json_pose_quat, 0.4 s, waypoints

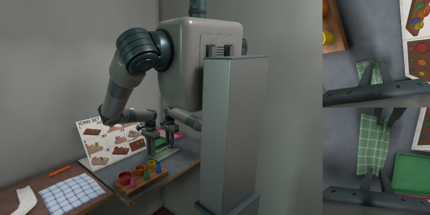R 535 -271 19, 0 1 -100, 100 10 0, 26. L 520 -102 21, 0 0 -100, 100 10 0, 26. Base. Camera -494 591 658, 76 -59 -26, -61 -79 -2
{"right": {"position": [0.535, -0.271, 0.019], "rotation": [0.000, -0.671, -0.741, -0.004], "gripper": 0.026}, "left": {"position": [0.520, -0.102, 0.021], "rotation": [0.001, 0.672, 0.741, 0.002], "gripper": 0.026}, "base": [0.000, 0.000, 0.000]}

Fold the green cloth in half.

{"right": {"position": [0.534, -0.270, 0.034], "rotation": [0.000, -0.648, -0.761, 0.000]}, "left": {"position": [0.519, -0.102, 0.043]}}
